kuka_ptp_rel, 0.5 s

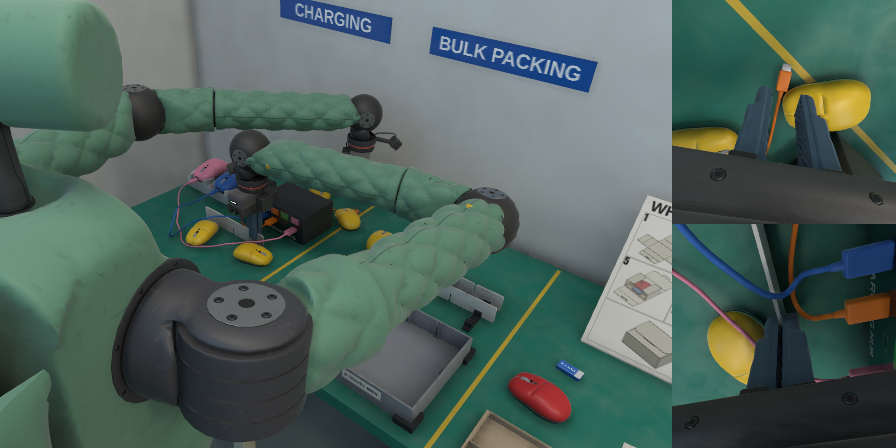R joints 81 25 -89 111 -99 91 -167, 654 61 38, 0 0 -100, 95 -30 0, 1. L joints 87 11 -91 73 88 -88 -14, 890 -108 65, -1 0 -100, -97 -26 0, 20. Torso joints 579. Base. Camera -251 -452 750, 79 27 -55, 35 -93 4

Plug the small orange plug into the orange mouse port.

R: GRIP(0.0)
L: PTP_REL {A1 -0.75, A2 -0.47, A3 -0.06, A4 -0.57, A5 -0.69, A6 0.83, A7 0.69}
L: GRIP(18.1)
